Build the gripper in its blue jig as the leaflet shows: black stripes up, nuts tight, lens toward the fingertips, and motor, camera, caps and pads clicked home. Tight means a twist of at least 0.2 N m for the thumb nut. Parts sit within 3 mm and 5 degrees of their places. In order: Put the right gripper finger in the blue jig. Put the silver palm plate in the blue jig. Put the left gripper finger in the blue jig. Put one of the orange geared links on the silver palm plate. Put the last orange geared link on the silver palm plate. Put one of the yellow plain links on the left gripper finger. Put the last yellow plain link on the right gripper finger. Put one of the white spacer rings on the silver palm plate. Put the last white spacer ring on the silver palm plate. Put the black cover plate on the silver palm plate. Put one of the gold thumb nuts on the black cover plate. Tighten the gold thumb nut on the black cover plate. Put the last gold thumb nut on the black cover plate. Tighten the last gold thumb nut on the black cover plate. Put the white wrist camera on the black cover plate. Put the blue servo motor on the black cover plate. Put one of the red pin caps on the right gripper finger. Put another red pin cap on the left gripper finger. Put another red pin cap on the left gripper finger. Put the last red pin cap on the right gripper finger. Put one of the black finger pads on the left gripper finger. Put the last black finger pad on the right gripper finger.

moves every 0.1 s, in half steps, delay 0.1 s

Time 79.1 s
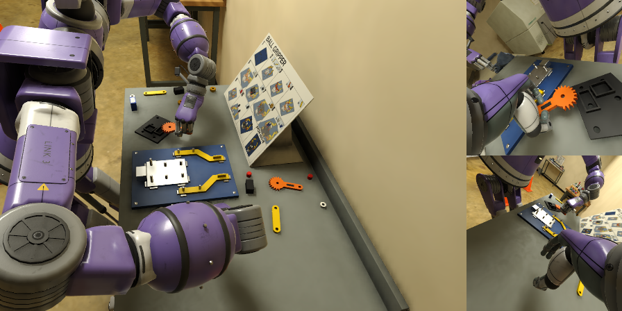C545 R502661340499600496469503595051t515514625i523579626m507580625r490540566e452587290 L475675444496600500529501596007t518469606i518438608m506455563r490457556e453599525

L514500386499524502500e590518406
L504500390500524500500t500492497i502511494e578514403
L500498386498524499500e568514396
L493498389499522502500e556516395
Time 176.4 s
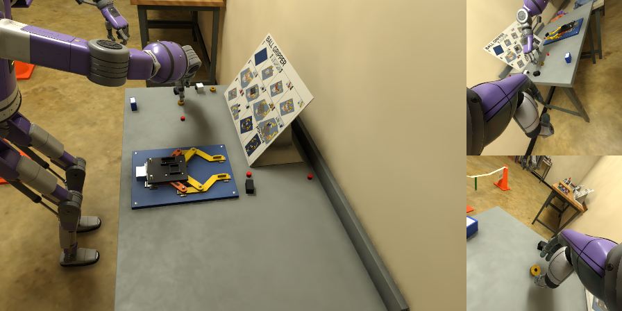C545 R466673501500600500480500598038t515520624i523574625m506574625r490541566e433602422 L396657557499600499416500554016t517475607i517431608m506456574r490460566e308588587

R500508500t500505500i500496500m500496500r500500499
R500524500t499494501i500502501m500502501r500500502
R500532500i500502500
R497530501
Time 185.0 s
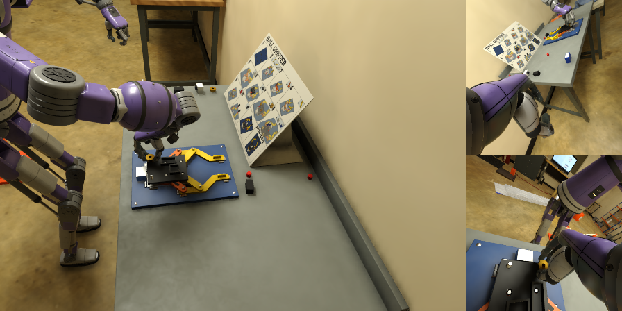C545 R454671413500600500410500543017t515530624i524562625m505562625r490543556e419596374 L396657557499600499416500554016t517475607i517431608m506456574r490460566e308588587

R504504498501608498500
R502504497500608500500t500518494i498490497m500487494e433490431
R502504497500610500500
R504504498501608498500
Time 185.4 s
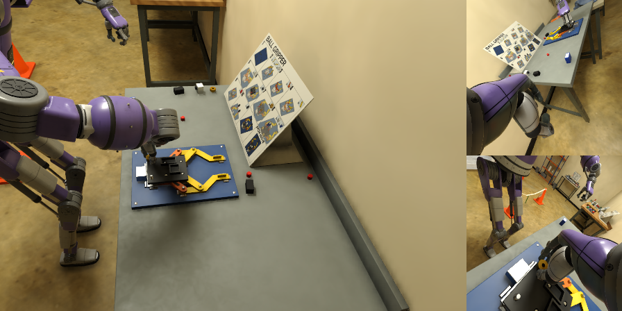C545 R454671413500600499468501595017t515530624i523563625m505561625r490543556e406594360 L396657557499600499416500554016t517475607i517431608m506456574r490460566e308587587

R502504497501602498500
R502504497501594498500
R502504497501582498500
R502502497501568498500
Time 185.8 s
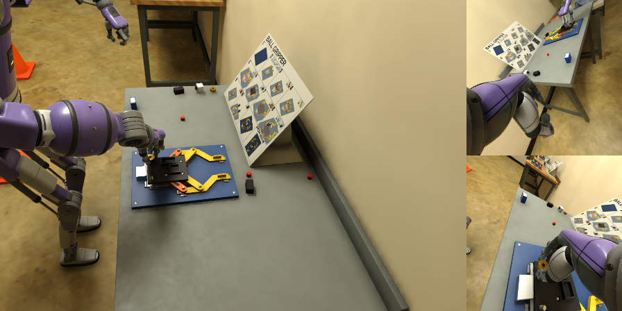C545 R453672413500600499531501595017t515530624i523562625m505561625r490543556e396592352 L396657557499600499416500554016t517475607i517431608m506456574r490460566e308587587

R504504498501560498500
R503504499500556500500
R501504498500558500500
R501504498500558500500
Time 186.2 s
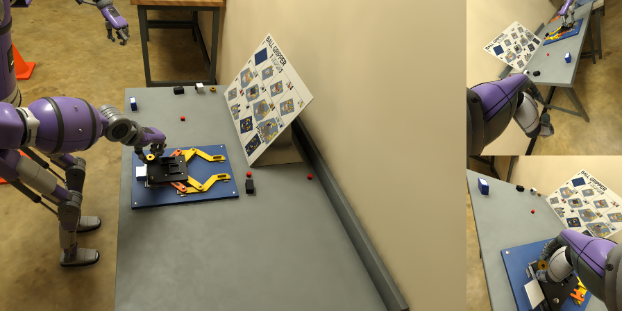C545 R453672413499600499569501572017t515529624i523562625m506560625r490543556e391591349 L396657557499600499416500554016t517475607i517431608m506456574r490460566e308587587

R502502497501558498500
R502504497501562498500t500520494i499492497m500489495
R502504497500576500500e523510513
R504502498500592500500
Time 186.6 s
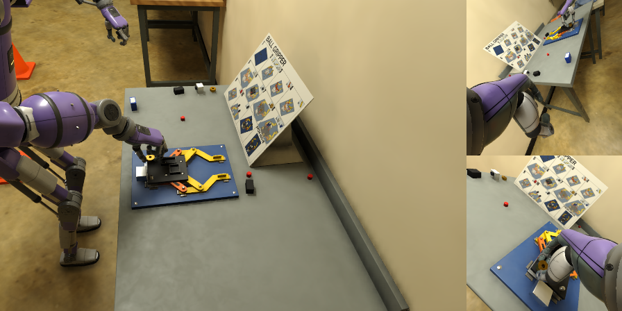C545 R453672413499600500597501526017t514529624i524561625m506560625r490543556e391593350 L396657557499600499416500554016t517475607i517431608m506456574r490460566e308587587

R504502498498600499500
R502504497498606499500e569530549
R502504497498608499500
R502504497498608499500
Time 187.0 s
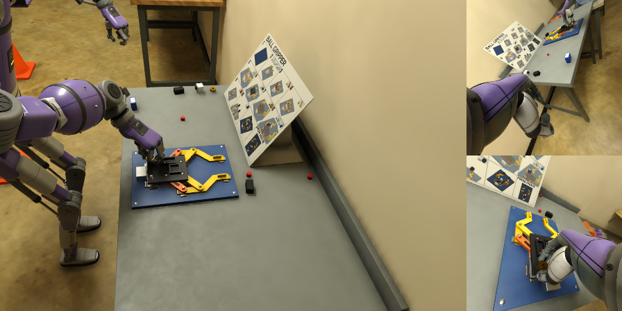C545 R454672413500600501587501451017t513528624i524560624m506560625r490543556e404598359 L396657557499600499416500554016t517475607i517431608m506456574r490460566e308587587

R501504498497610501500e567532569
R501504498497608501500t504521494m500490496
R500502500497588501500
R500502500500564500500
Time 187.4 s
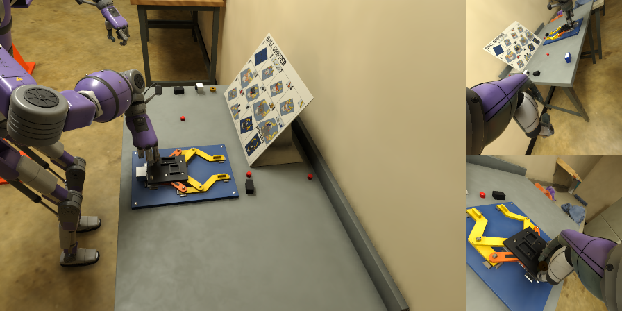C545 R454672413500600500536500407017t512528624i524560624m506561625r490543556e414603370 L396657557499600499416500554016t517475607i517431608m506456574r490460566e308587587

R502502501500536500500t505522493i499494498
hold
hold
R503504499t505518495m500490496
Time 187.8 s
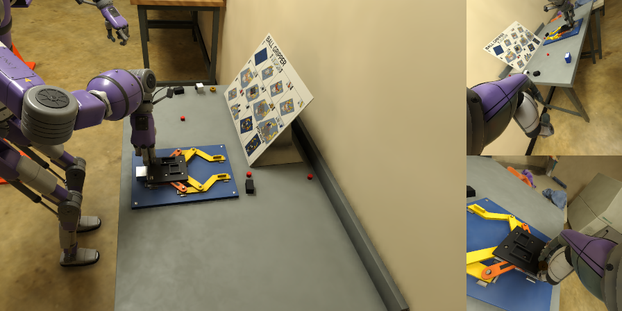C545 R454672413500600500514500401017t513529624i524561625m506561625r490543556e417606374 L396657557499600499416500554016t517475607i517431608m506456574r490460566e308587587

Rt502507498i499497499m500496498
Rt500499500i500501500m499500500
R503502499m500501500
R502498501500494500500t500499500i500502500m500502500
R500494500500486500500t500498500i500503500m500502500e500488493
R500492500500464500500t500496500i500505500m500505500
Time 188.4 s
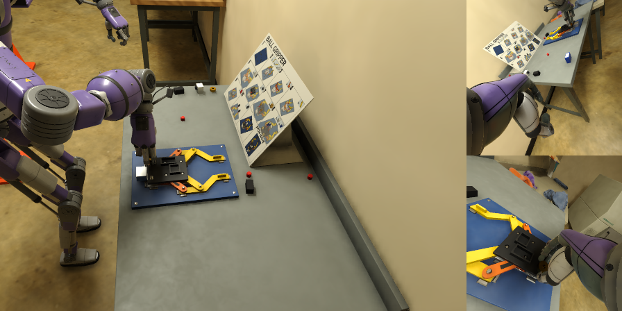C545 R454671413500600500517500402022t512526624i524562625m506564625r490543556e417606374 L396657557499600499416500554016t517475607i517431608m506456574r490460566e308587587

R498492499500440500500t501497500m500505500r500498504
R498496499500416500500t502500500i500504501r500497506
R500500500500396500500t502501500r500497507e448466438
R502500501500386500500r500499505
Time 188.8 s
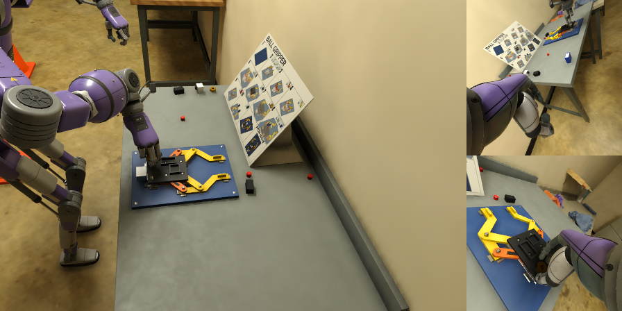C545 R454670413500600500572500431030t514524624i524568625m506569625r490540562e409600364 L396657557499600499416500554016t517475607i517431608m506456574r490460566e308587587

R500500500501386498500t501501500r500500504
R498502499503384499500
R498500499502388501500
R501498498501404498500
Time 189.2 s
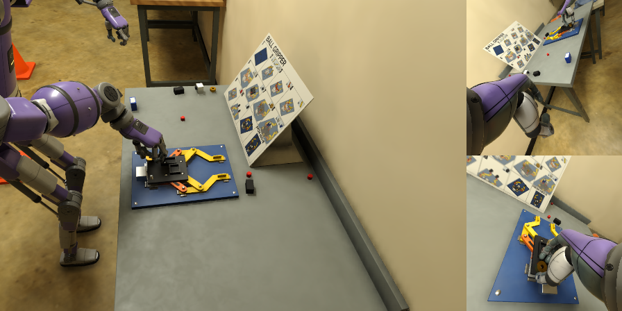C545 R453671413499600499600501499029t514525624i524568626m506569625r490540565e397595353 L396657557499600499416500554016t517475607i517431608m506456574r490460566e308587587

R501498498503422499500
R500500500502432501500
R503500499502438501500
R503498499503440499500
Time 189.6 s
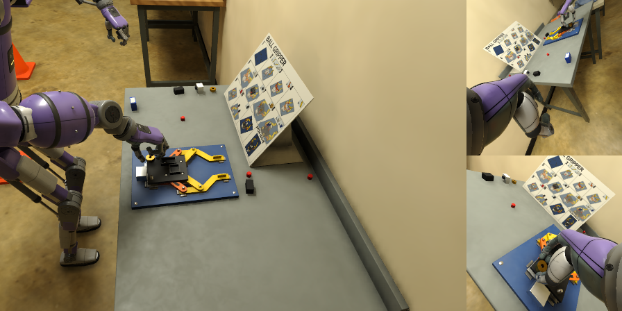C545 R453671413499600499580501560029t515525624i524568626m506569625r490540566e389591349 L396657557499600499416500554016t517475607i517431608m506456574r490460566e308587587

R503498499501442498500
R503500499500444500500
R500502500500440500500e525498512
R500500500500432500500
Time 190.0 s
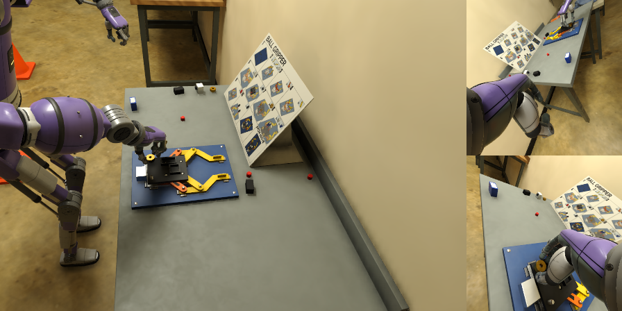C545 R454670413500600499552501585029t515525624i524568626m506569625r490540566e391591349 L396657557499600499416500554016t517475607i517431608m506456574r490460566e308587587

R502498501500430500500
R499500502502420501500
R500500500500402500500
R500500500500388500500
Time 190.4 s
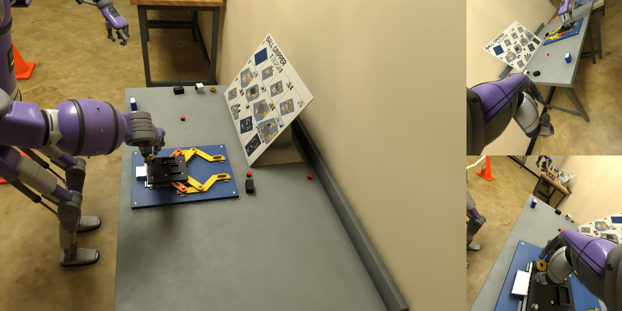C545 R454670413500600500496500600029t515525624i524568626m506569625r490540566e399592354 L396657557499600499416500554016t517475607i517431608m506456574r490460566e308587587

R500502500499386502500
R499502502497388501500
R499500502497388501500e563506571
R500500500497384501500e560494572
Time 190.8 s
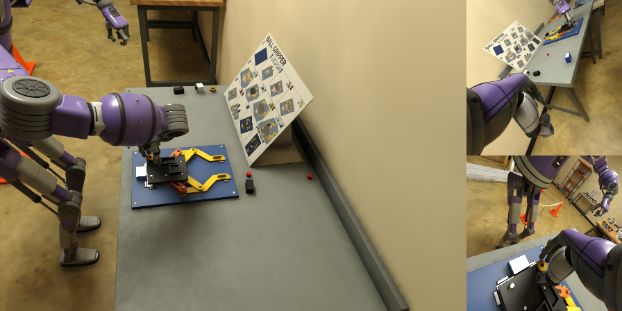C545 R454670413501600501422500562029t515525624i524568626m506569625r490540566e413597367 L396657557499600499416500554016t517475607i517431608m506456574r490460566e308587587

R501500498496384499500
R501502498497390498500e533490551
R501504498498400499500
R501504498497418501500
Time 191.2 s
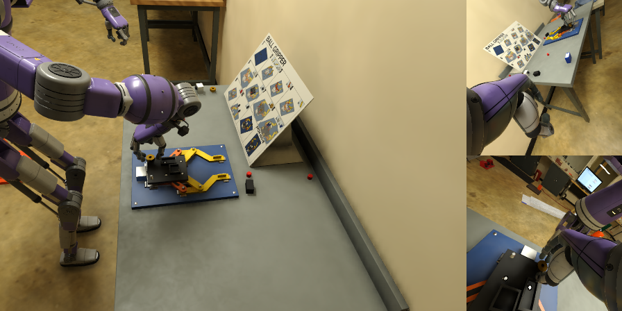C545 R454671413500600501403501475029t515525624i524568626m506569625r490540566e424595382 L396657557499600499416500554016t517475607i517431608m506456574r490460566e308587587

R501506498497440501500
R503504499498466499500
R500504500498486499500
hold
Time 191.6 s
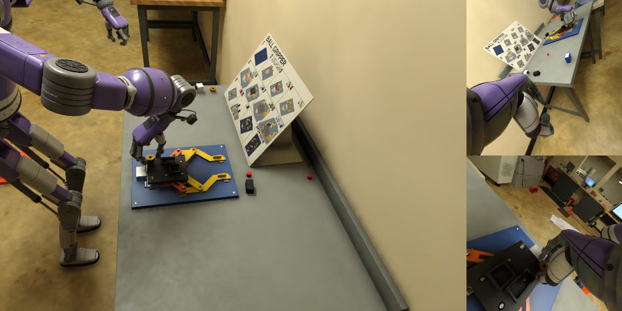C545 R454672413500600500415500447029t515525624i524568626m506569625r490540566e425595384 L396657557499600499416500554016t517475607i517431608m506456574r490460566e308587587

hold
R500500500
Rt500505500i500494500m500495500
hold
Ri500494500m500495500
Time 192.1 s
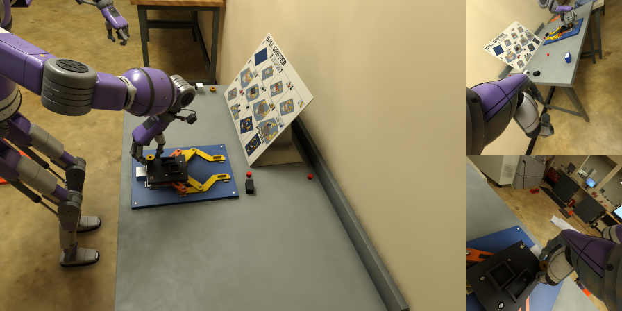C545 R454672413500600500415500447024t515527624i524566626m506567625r490540566e425595384 L396657557499600499416500554016t517475607i517431608m506456574r490460566e308587587

Rt500499500i500494500m500499500
R500500500500506500500t500501500i500498500
R499500502500522500500t501508498i499496498m500496498
R499500502500542500500t502515496i499495497m500493497r500500497e497500493
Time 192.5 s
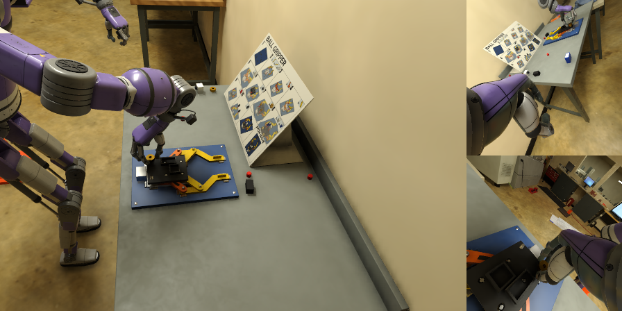C545 R454672413500600500413500450021t515528625i524562626m506565626r490540566e425595384 L396657557499600499416500554016t517475607i517431608m506456574r490460566e308587587

R499500502500564500500t501513496i499495498
R499500502500584500500t502514496i499494498m500493497r500500497
R500500500501600498500r500500497e477506463
R500500500501604498500i498493498m499492497
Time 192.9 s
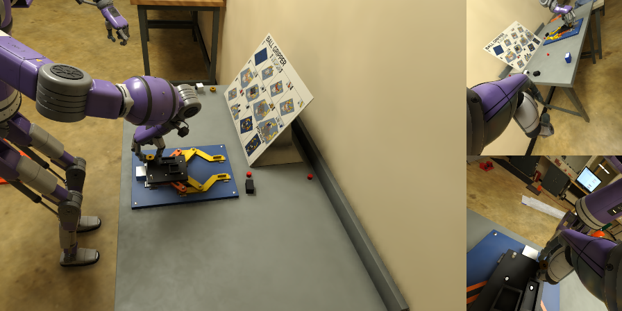C545 R454672413500600499400500502018t515530624i524562625m507565625r490540562e424597381 L396657557499600499416500554016t517475607i517431608m506456574r490460566e308588587

R500498500501606498500r500500497
R502498501503606499500t501514496r500501497e450496435
R503500499503606499500t500513496
R503500499500608500500t500515495i498491497m500491497r500501498
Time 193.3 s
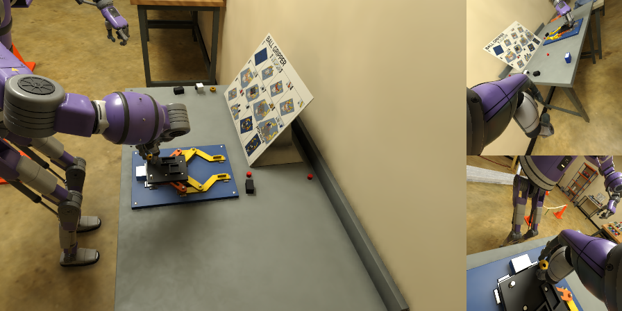C545 R453672413500600500432500574018t516531624i524562625m506565625r490541559e415597369 L396657557499600499416500554016t517475607i517431608m506456574r490460566e308588587

R504500501501608498500t500516495i498490497m500490497r500501498e432482437
R506500499501604498500t500517494m500489496
R506500499501596498500m500490496r500501499
R506502499499588497500i498489496
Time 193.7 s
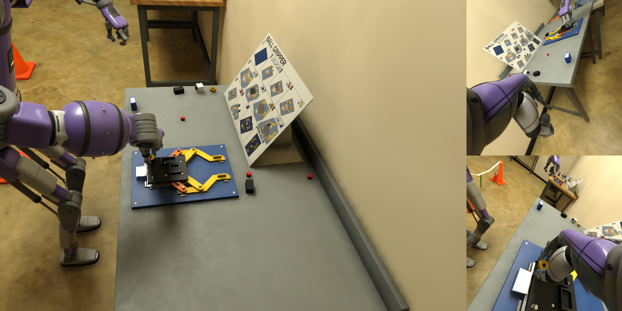C545 R453672413499600499506501600017t517531624i524562625m506564625r490542556e401594355 L396657557499600499416500554016t517475607i517431608m506456574r490460566e308588587

R506500499499574497500
R507500497499562497500
R505500496499556497500
R504500498499554497500t498518494i498491497
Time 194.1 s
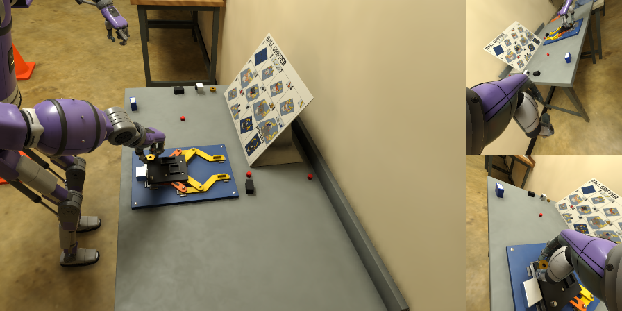C545 R453672413499600500557501582017t517530624i524561625m506564625r490543556e392591350 L396657557499600499416500554016t517475607i517431608m506456574r490460566e308588587

R504502498499554497500
R504502498498556499500
R504500498498558499500
R504502498498566499500
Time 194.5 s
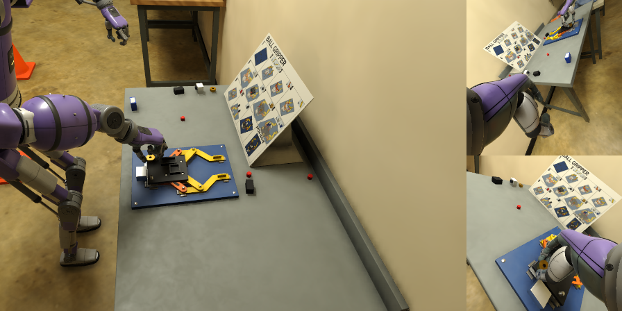C545 R453672414499600501588501547017t515530624i524561625m506564625r490543556e390592349 L396657557499600499416500554016t517475607i517431608m506456574r490460566e308588587

R505502496497582498500
R503502495497594498500e545518526
R503502495498602499500
R503502495498608499500
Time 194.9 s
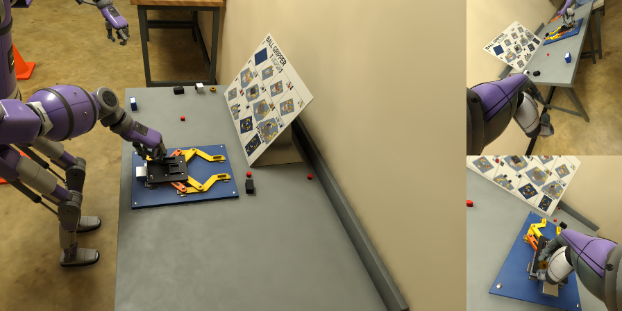C545 R453672414500600501598500480017t515530624i524561625m506564625r490543556e398596354 L396657557499600499416500554016t517475607i517431608m506456574r490460566e308588587

R501502496497606501500
R501502496497608501500e568534567
R501502496497608501500
R499502494499600502500
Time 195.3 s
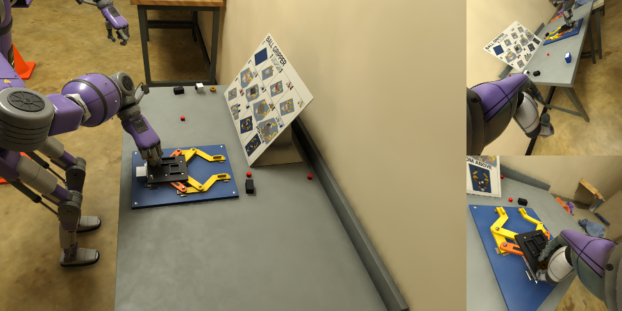C545 R454672414501600501561500421017t515530624i524560625m506563625r490543556e409602364 L396657557499600499416500554016t517475607i517431608m506456574r490460566e308587587

R498502496499576502500e530520542
R497500498499552502500
R497500498499524502500
hold
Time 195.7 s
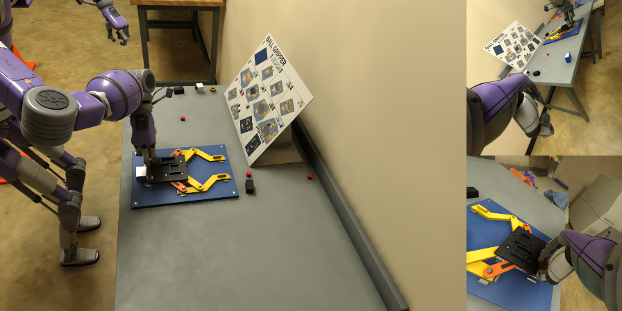C545 R454672414501600501514500401017t514529624i524560625m506563625r490543556e416607374 L396657557499600499416500554016t517475607i517431608m506456574r490460566e308588587

hold
R498502499t500513497i499496499m500495499
Rt500503500i500499500m500499500
Rt500499500i500501500m500501500
R497500501t500499500i500501500
R497498501499492502500t500499500i500502500m500502500
R499496502500484500500t500498500i500502500m500503500
